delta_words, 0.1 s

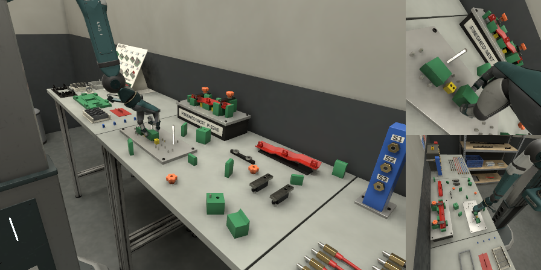R -185 412 916, 14 98 -15, 76 -1 65, 17, tips 16 24 124, 15 68 125, 7 45 63. Base. Camera 445, 1 42 91, 100 -3 0

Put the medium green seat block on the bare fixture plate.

R down 2 tipaway 0 close 15t501519495i503480494m500500500 B500500500
